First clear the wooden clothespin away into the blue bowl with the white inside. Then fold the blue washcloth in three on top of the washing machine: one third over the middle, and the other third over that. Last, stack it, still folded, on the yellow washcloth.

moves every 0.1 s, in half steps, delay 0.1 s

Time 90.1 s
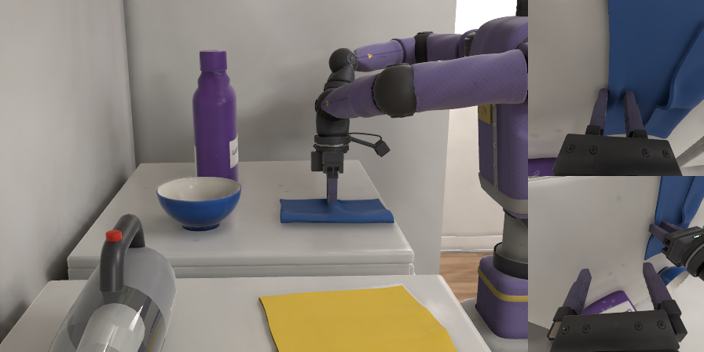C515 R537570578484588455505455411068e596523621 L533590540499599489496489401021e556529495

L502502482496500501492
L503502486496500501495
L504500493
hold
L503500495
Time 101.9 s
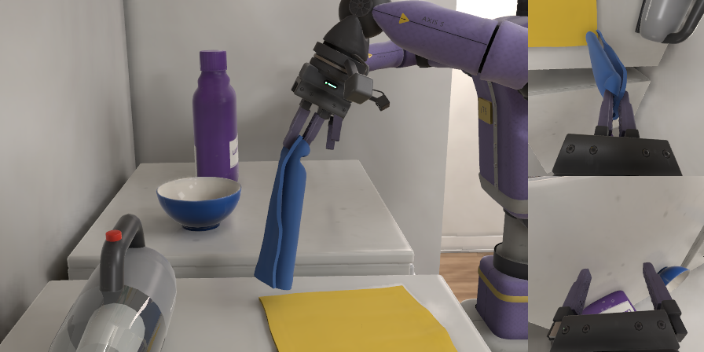C515 R537570578484588455505456411068e597523621 L510541440453588497412453492007e585515430

L477506403498494508500
L477508411497494505500
L483508431497494505500
L489506450
L495502474499496504500
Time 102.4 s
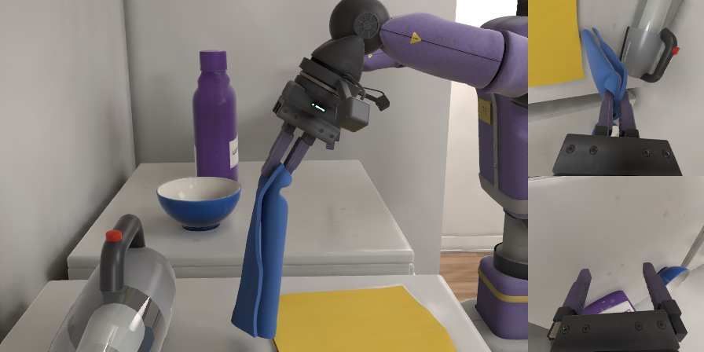C515 R537570577484588455505456411068e597523621 L504543416450586493415449488007e581516432

hold
L504498501
hold
hold
hold
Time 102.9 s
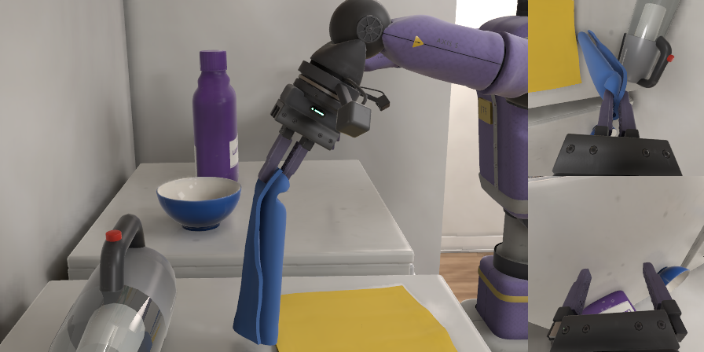C515 R537570577484588455505456411068e597523621 L504543415449586493415448487007e581516432

hold
hold
hold
hold
hold
